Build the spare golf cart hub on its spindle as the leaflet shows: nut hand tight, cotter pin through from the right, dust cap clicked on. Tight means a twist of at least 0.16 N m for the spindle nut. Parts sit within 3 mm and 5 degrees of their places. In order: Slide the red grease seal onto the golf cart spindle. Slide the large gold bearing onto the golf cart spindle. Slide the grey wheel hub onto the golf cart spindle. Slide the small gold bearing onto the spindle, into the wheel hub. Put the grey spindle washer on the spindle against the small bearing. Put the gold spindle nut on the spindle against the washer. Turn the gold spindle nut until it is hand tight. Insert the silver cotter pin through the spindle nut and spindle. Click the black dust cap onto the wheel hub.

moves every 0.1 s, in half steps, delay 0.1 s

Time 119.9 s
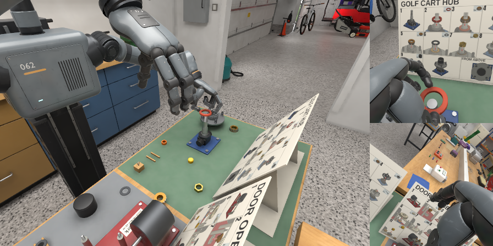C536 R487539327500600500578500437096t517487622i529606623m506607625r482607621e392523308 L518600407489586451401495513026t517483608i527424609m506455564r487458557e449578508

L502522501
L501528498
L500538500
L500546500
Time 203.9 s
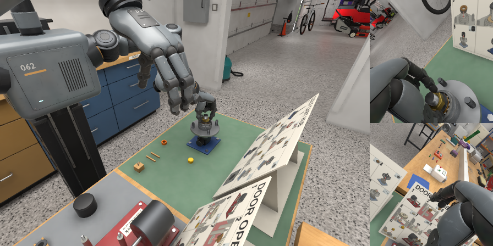C536 R487539327500600500578500437096t517487622i529606623m506607625r482607621e392523308 L518606407502600501418502442017t517477624i526431625m506456575r487460566e482543481

Lt502487496i499513495m500500497r500500498
Lt502478492i498521490r500500497
Lt502476492i498523490m500500497
Lt503472490i498525489m500500497r500500497
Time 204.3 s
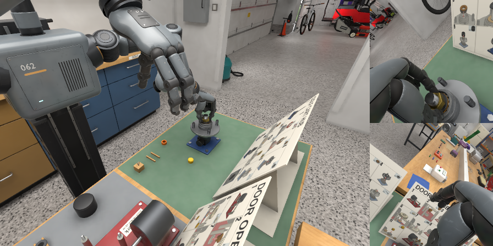C536 R487539327500600500578500437096t517487622i529606623m506607625r482607621e392523308 L518606407502600501418502442013t517475623i525435625m506456573r487460565e482543481

Lt504468489i498528488m500500497r500500497
Lm500500497
Lm500500497r500500497
hold
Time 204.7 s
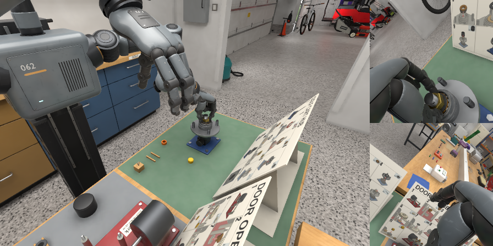C536 R487539327500600500578500437096t517487622i529606623m506607625r482607621e392523308 L518606407502600501419502442012t515474624i525436624m506456569r487460561e482543481

L497498501500508500500t505469488m500500497r500499497
L499498502502528501500
L499498502503548499500m500500497r500499498
L499498504501556498500
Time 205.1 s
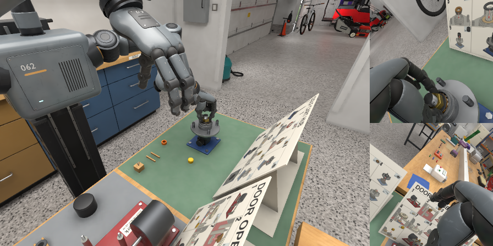C536 R487539327500600500578500437096t517487622i529606623m506607625r482607621e392523308 L519606407501600501414501450011t515474624i525436624m506456566r487459558e481542483

L500498504501556498500
L501498503502556501500i498529487m500499499r500499499
L503498503502556501500
L503498503500556500500
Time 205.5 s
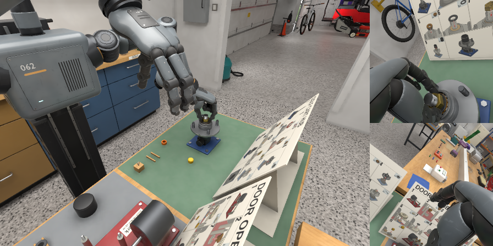C536 R487539327500600500578500437096t517487622i529606623m506607625r482607621e392523308 L519606407501600501400501494010t515472623i525436625m506455564r487458557e474535493

L503498503501556498500
L503498503501556498500
L504498501500556500500
L504498501500556500500
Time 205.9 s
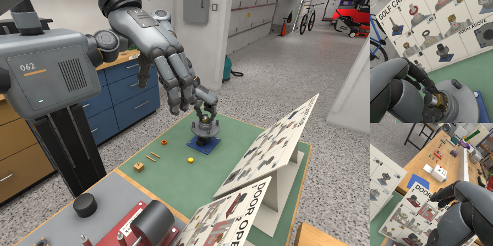C536 R487539327500600500578500437096t517487622i529606624m506607625r482607621e392523308 L519606407502600501405501530010t515472623i525436625m506455564r486458556e469530497

L504498501500556500500t507471489i498528487
L504500500502556501500
L504500500502556501500
L504500500500556500500
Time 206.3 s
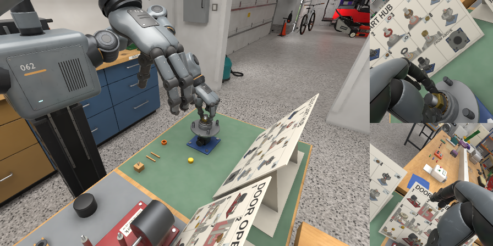C536 R487539327500600500578500437096t517487622i529606623m506607625r482607621e392523308 L519606407501600502425500566010t516473623i525436624m506455564r486458556e465527500

L504498500500556500500
L504498500500556500500
L503498499500556500500
L503498497502556501500
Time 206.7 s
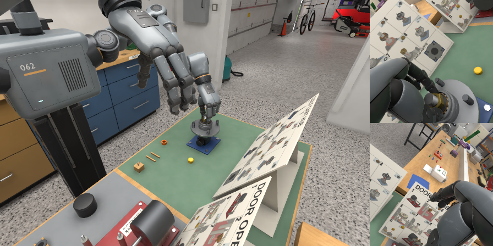C536 R487539327500600500578500437096t517487622i529606623m506607625r482607621e392523308 L519606406501600501458499591011t516473623i525436624m506455564r486458556e465526499

L503498497502556501500
L503498497500556500500
L501498496500556500500e527514474
L501498496500556500500
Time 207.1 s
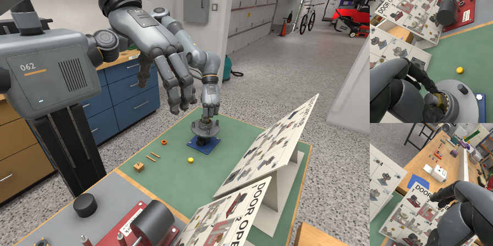C536 R487539328500600500578500437096t517487622i529606623m506607625r482607621e392523308 L519606406501600501499499600011t516473623i525436624m506455564r486458556e470529496

L502498494502556501500
L501498496502556501500
L500498496500556500500
L500498496500556500500
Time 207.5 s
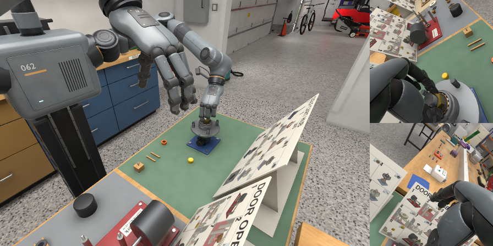C536 R487539328500600500578500437096t517487622i529606623m506607625r482607621e392523309 L519606406501600501544499590011t516473623i525436624m506455564r486458556e477535488

L500498496502556501500
L500498496502556501500
L498498495503556499500
L498498495503556499500e524512454
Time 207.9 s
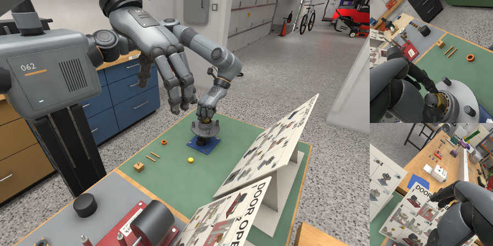C536 R487539328500600500578500437096t517487622i529606623m506607625r482607621e392523309 L519606406501600501574499568011t516473623i525436624m506455564r486458556e481539482

L498498495500556500500
L498498495500556500500
L496498494502556501500
L495498496502556501500
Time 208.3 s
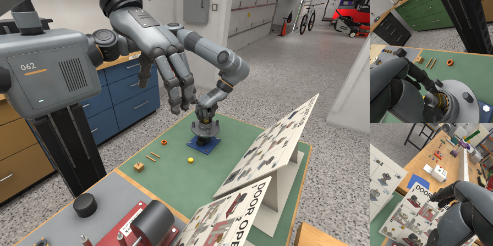C536 R487539328500600500578500437096t517487622i529606623m506607625r482607621e392523308 L519607406501600501595499532011t516473623i525436624m506455564r486458556e486542473

L495498496501556498500
L495498496501558498500
L495498496502556501500e509502465
L495498496502556501500e508498469
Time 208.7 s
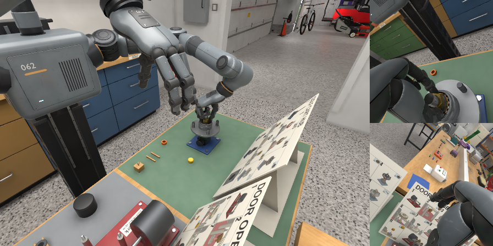C536 R487539328500600500578500437096t517487622i529606623m506607625r482607621e392523308 L518606406502600501600498491011t517473623i525436624m506455564r486458556e488544466

L495498496500550500500e504494478
L496498499500530500500e502494488
Lt501470489
hold
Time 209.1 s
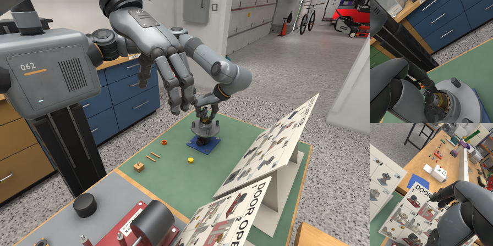C536 R487539327500600500578500437096t517487622i529606623m506607625r482607621e392523308 L518606406501600501591499460011t520473623i525436624m506455564r486458556e489544462

L500500500500500500500
hold
hold
Lt500470489i498527488
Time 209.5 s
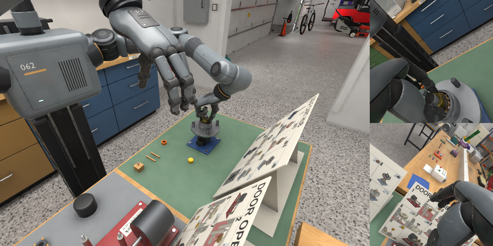C536 R487539327500600500578500437096t517487622i529606623m506607625r482607621e392523308 L518606406501600501592499460011t520473623i525436624m506455564r486458556e489543462

hold
Lt499481494i498517494
Lt500497499i500503499
Lt501501500i500499500
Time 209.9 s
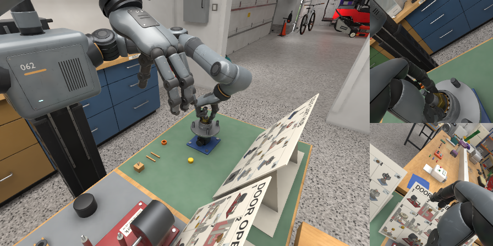C536 R487539327500600500578500437096t517487622i529606623m506607625r482607621e392523308 L518606406501600501592499460011t519473623i525435625m506455564r486458556e489543462

Lt500502500i500499500
Lt500502500i500498500
Lt500502500i500498500
Lt499507500i501492500m500501503r500501503
Lt498509500i501486500m500500506r500502506
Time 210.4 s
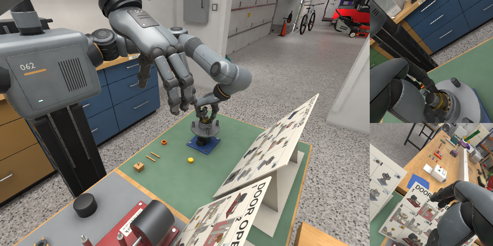C536 R487539327500600500578500437096t517487622i529606623m506607625r482607621e392523308 L518606406501600501591499459016t520477623i525434624m506455564r486458556e489544461

Lt498507500i502484500m500500506r500502507
Lm500500506r500501506
Lt499501500i500499500m500500505r500500505
Li500504501m500501505
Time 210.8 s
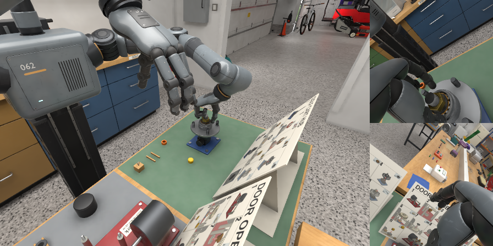C536 R487539327500600500578500437096t517487622i529606623m506607625r482607621e392523308 L518607406501600501591499459031t518484623i527419624m506455570r487460563e489544461

hold
hold
Li500501500
Rm500487500r500495501
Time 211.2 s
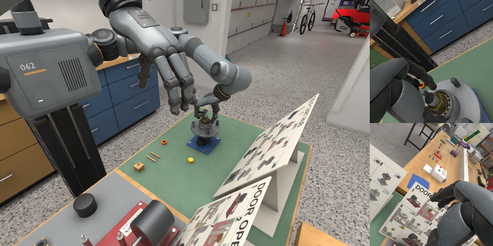C536 R487539327500600500578500437096t517487622i529606623m506607625r482607621e392523308 L518607406501600501591499459029t517485623i526423625m506456575r487460566e489544461

Rm500461491r502473499
Ri500499500m500443469r505441478
Rm500452455r504440453
Rm500474460r502462448
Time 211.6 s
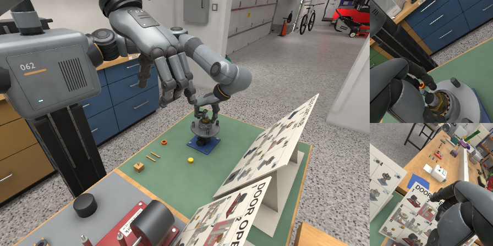C536 R487539327500600500578500437078t517487622i529605624m506558607r486563613e392523308 L518607406501600501591499459029t517485623i526423625m506456575r487460566e489544461

hold
Rm500499492r500499489
Rm500500497r500500496
R496508505498502499500t500504501i499491501m500500499 L498494499500496500500
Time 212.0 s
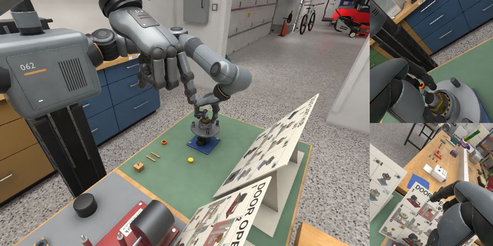C536 R487539327500600500578500437071t517487622i529605624m506544576r487540569e392523308 L518607406501600501591499459029t517485623i526423625m506456575r487460566e489544461

R488528521495506502500t500510502i499485502 L498478499500486500500
R479550537492510503500t500511501i499484501 L500464500500474500500
R473564547490512505500t500512500i499487500 L501456503500468500500
R471574553487514506500t500512500i499489500 L502456505500464500500
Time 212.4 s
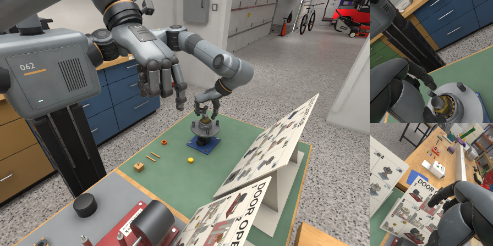C536 R484547333498600495574498433053t517497624i527589625m506544575r487540567e392524308 L518601406501600502596499472029t517485623i526423625m506456575r487460566e489542463

R470578555487516506500t500513500i499488500 L508464507500462500500
R469578557487516506500t500514500i499488500e524500520 L515476510499462502500
R471580557487514506500t500512500i499488500e525478529 L521486512497464501500
R471580557487514506500t500510500i499493500e527464541 L524494516498464499500
